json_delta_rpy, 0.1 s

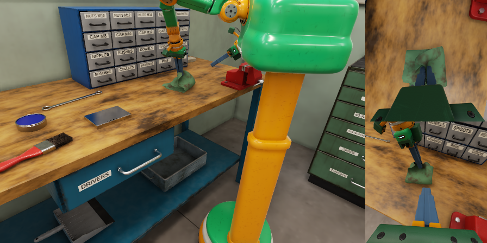R 262 189 1018, 33 69 -64, 90 -43 0, 0. L 301 346 955, 27 -17 -95, -49 -87 1, 4. Camera -830 361 1293, 88 -3 -48, -1 -100 4

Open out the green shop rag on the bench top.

{"left": {"position": {"x": 2.7, "y": 4.3, "z": -2.9}, "grip": 0.01}}
